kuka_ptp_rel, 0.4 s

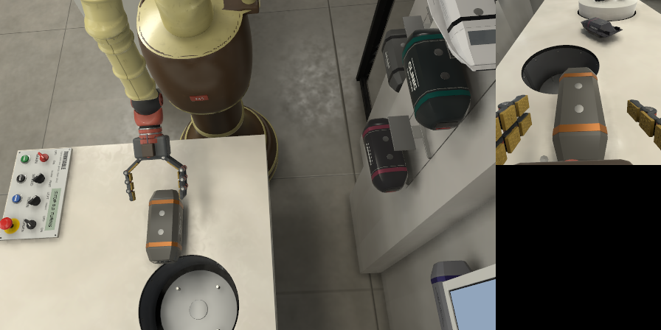R joints 18 12 57 108 -18 -55 1, 580 -98 135, 84 0 -54, 0 -100 0, 132. Torso joints 358. Camera 953 227 1186, -40 -6 -91, 3 100 -8

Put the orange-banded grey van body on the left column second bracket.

PTP_REL {A1 -1.06, A2 5.61, A3 0.76, A4 -5.81, A5 1.20, A6 -0.49, A7 -0.25}
